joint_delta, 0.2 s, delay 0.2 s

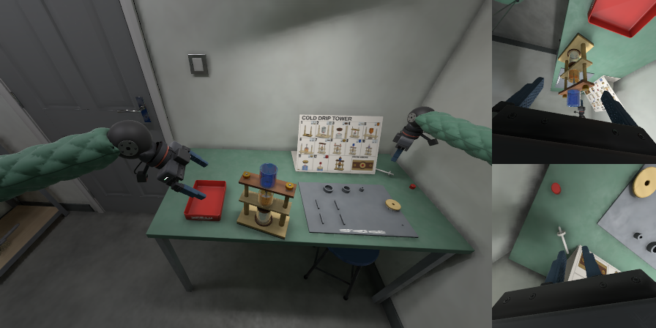R joints 70 70 -74 66 85 -83 -43, 781 -817 132, 0 1 -100, -62 78 0, 31. L joints 73 57 -72 136 90 -58 -19, 559 69 304, 9 -65 -75, 99 -3 15, 109. Torso joints 682. Base. Camera 146 -13 691, 76 -9 -64, -12 -99 0

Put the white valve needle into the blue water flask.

R488458485412503536453500 L499500499501498501500500 T502 B500500500
